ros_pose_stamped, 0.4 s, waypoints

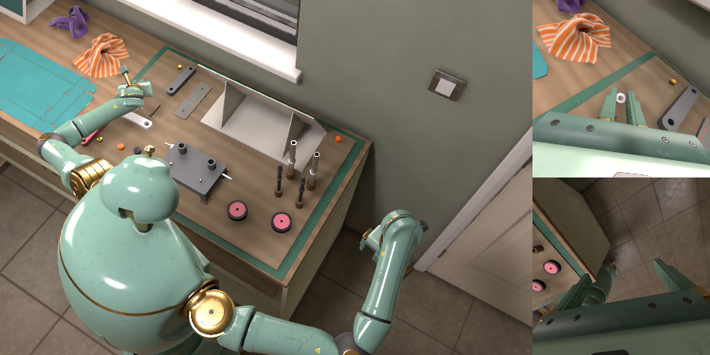R 498 -416 1058, 0 0 -100, 0 -100 0, 110. L 463 655 869, 47 67 -57, 82 -58 0, 17. Base. Camera -4 -502 2248, 34 35 -88, 72 -69 0
right_pose: {position: {x: 0.4979, y: -0.4159, z: 1.0580}, orientation: {x: 1.000, y: 0.000, z: 0.001, w: 0.001}}
right_gripper: {position: 0.1100}
left_pose: {position: {x: 0.4628, y: 0.6552, z: 0.8695}, orientation: {x: -0.786, y: -0.408, z: -0.413, w: 0.213}}
left_gripper: {position: 0.0168}
base: {forward: 0.0000, left: 0.0000, turn_left: 0.000}

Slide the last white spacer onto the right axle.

right_pose: {position: {x: 0.4982, y: -0.4160, z: 1.0575}, orientation: {x: 1.000, y: 0.000, z: 0.000, w: 0.001}}
left_pose: {position: {x: 0.4998, y: 0.5331, z: 0.8822}, orientation: {x: -0.884, y: -0.242, z: -0.307, w: 0.256}}
left_gripper: {position: 0.0000}
base: {forward: -0.0001, left: 0.0000, turn_left: 0.000}
